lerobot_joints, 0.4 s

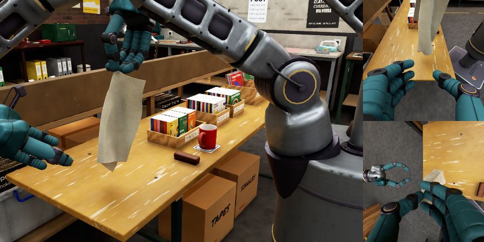R joints -66 61 -11 54 24 77 101, 337 609 422, -29 32 -90, 64 -64 -43, 0, tips 0 -13 231, 37 1 232, 0 12 237, -37 1 232. L joints 87 34 -10 74 36 96 -63, 171 799 202, 54 -54 -64, -71 -70 0, 56, tips 0 44 232, 37 -41 235, 0 -41 235, -37 -41 235. Torso joints 42. Camera -665 612 580, 92 -19 -33, -20 -98 1
{"right_j1.pos": -66.4, "right_j2.pos": 60.6, "right_j3.pos": -10.7, "right_j4.pos": 53.8, "right_j5.pos": 24.3, "right_j6.pos": 76.6, "right_j7.pos": 100.7, "right_grip.pos": 0, "right_thumb_x.pos": 0.0, "right_thumb_y.pos": -12.8, "right_thumb_z.pos": 230.8, "right_index_x.pos": 36.8, "right_index_y.pos": 1.2, "right_index_z.pos": 231.7, "right_middle_x.pos": 0.0, "right_middle_y.pos": 12.1, "right_middle_z.pos": 237.2, "right_ring_x.pos": -36.8, "right_ring_y.pos": 0.8, "right_ring_z.pos": 231.7, "left_j1.pos": 87.2, "left_j2.pos": 34.4, "left_j3.pos": -10.5, "left_j4.pos": 74.0, "left_j5.pos": 36.0, "left_j6.pos": 95.6, "left_j7.pos": -62.7, "left_grip.pos": 28, "left_thumb_x.pos": 0.0, "left_thumb_y.pos": 43.6, "left_thumb_z.pos": 231.9, "left_index_x.pos": 36.8, "left_index_y.pos": -40.6, "left_index_z.pos": 234.7, "left_middle_x.pos": 0.0, "left_middle_y.pos": -40.8, "left_middle_z.pos": 234.6, "left_ring_x.pos": -36.8, "left_ring_y.pos": -40.6, "left_ring_z.pos": 234.6, "t1.pos": 42.2}

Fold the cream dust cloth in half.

{"right_j1.pos": -66.4, "right_j2.pos": 60.4, "right_j3.pos": -10.7, "right_j4.pos": 52.7, "right_j5.pos": 24.0, "right_j6.pos": 78.6, "right_j7.pos": 101.1, "right_grip.pos": 0, "right_thumb_x.pos": 0.0, "right_thumb_y.pos": -2.3, "right_thumb_z.pos": 225.9, "right_index_x.pos": 36.9, "right_index_y.pos": 1.4, "right_index_z.pos": 231.3, "right_middle_x.pos": 0.0, "right_middle_y.pos": -2.4, "right_middle_z.pos": 231.0, "right_ring_x.pos": -36.9, "right_ring_y.pos": 0.4, "right_ring_z.pos": 231.5, "left_j1.pos": 87.2, "left_j2.pos": 34.3, "left_j3.pos": -10.5, "left_j4.pos": 74.2, "left_j5.pos": 36.0, "left_j6.pos": 95.4, "left_j7.pos": -62.8, "left_grip.pos": 28, "left_thumb_x.pos": 0.0, "left_thumb_y.pos": 43.7, "left_thumb_z.pos": 231.8, "left_index_x.pos": 36.9, "left_index_y.pos": -40.3, "left_index_z.pos": 234.2, "left_middle_x.pos": 0.0, "left_middle_y.pos": -41.2, "left_middle_z.pos": 234.9, "left_ring_x.pos": -36.9, "left_ring_y.pos": -40.4, "left_ring_z.pos": 234.0, "t1.pos": 42.2}
